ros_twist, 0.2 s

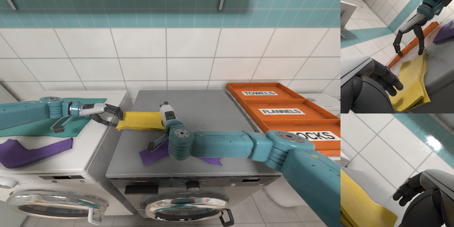R 596 25 43, 63 12 -77, 75 15 64, 57, tips 14 11 125, 21 83 125, 4 83 126. L 594 255 22, 15 -51 -85, -24 81 -53, 40, tips 15 -19 124, 21 -74 125, 4 -75 125. Base. Head 0 40. Camera 210 0 391, 76 0 -65, 0 -100 0

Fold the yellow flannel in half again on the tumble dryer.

right_twist: {linear: {x: 0.000, y: 0.000, z: 0.000}, angular: {x: 0.00, y: 0.00, z: 0.00}}
right_gripper: {position: 0.061}
right_thumb: {thumb_x: 0.006, thumb_y: 0.001, thumb_z: 0.000}
right_index: {index_x: 0.000, index_y: 0.000, index_z: 0.000}
right_middle: {middle_x: 0.000, middle_y: 0.000, middle_z: 0.000}
left_twist: {linear: {x: 0.004, y: 0.001, z: 0.001}, angular: {x: 0.00, y: 0.00, z: 0.00}}
left_gripper: {position: 0.040}
left_thumb: {thumb_x: 0.000, thumb_y: 0.000, thumb_z: 0.000}
left_index: {index_x: 0.000, index_y: 0.000, index_z: 0.000}
left_middle: {middle_x: 0.000, middle_y: 0.000, middle_z: 0.000}
cmd_vel: {linear: {x: 0.000, y: 0.000}, angular: {z: 0.00}}
head: {pan: 0.00, tilt: 0.00}
